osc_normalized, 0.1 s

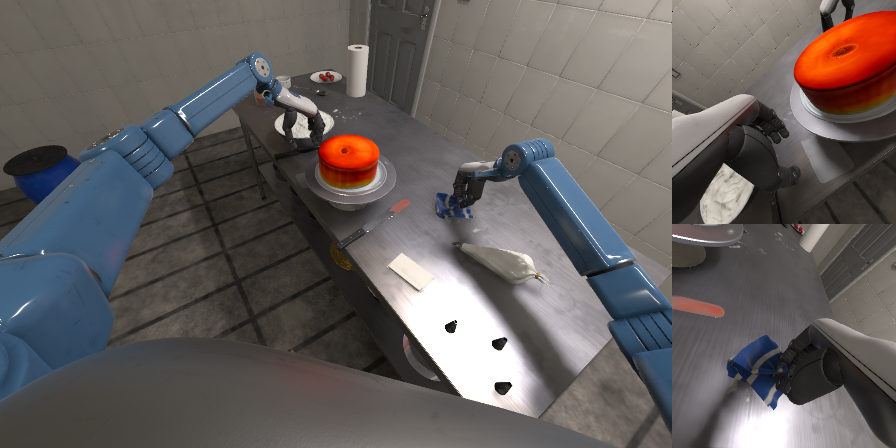R 878 -247 23, -6 -3 -100, 93 37 -7, 3, tips 22 58 172, 29 79 176, 6 85 176, -18 85 173, -39 88 155. L 949 331 131, 0 0 -100, -61 79 0, 60, tips 21 -26 176, 30 -107 178, 6 -107 178, -18 -108 173, -40 -111 155. Camera 137 19 654, 65 16 -75, 23 -97 0

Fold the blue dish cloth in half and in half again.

[0.000, 0.000, 0.000, 0.000, 0.000, 0.000, 1.00, -0.008, -0.032, 0.019, 0.004, 0.011, 0.011, 0.000, 0.007, 0.006, 0.000, -0.016, 0.000, -0.001, -0.016, 0.000, 0.000, 0.000, 0.000, 0.000, 0.000, 0.000, 0.11, 0.000, 0.000, 0.000, 0.000, 0.000, 0.000, 0.000, 0.000, 0.000, 0.000, 0.000, 0.000, 0.000, 0.000, 0.000]
